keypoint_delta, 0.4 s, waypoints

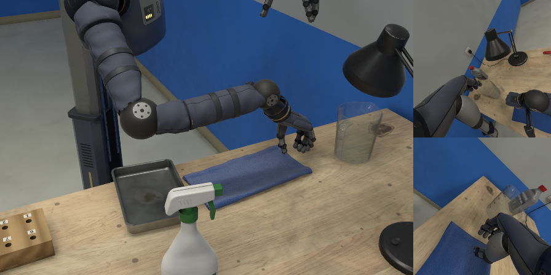R 233 686 1109, 2 100 1, 89 -3 46, 26, tips 15 26 124, 21 67 125, 4 67 126, -13 68 122, -28 70 109. L 199 329 1150, 0 100 0, -95 0 32, 96, tips 15 12 123, 21 -106 124, 4 -106 125, -13 -107 122, -28 -104 102. Camera 1640, 0 51 86, 100 0 0

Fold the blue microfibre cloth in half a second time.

R493533508497499496502499505t500500500i500501501m500500500r500500500l500499500 L500500500
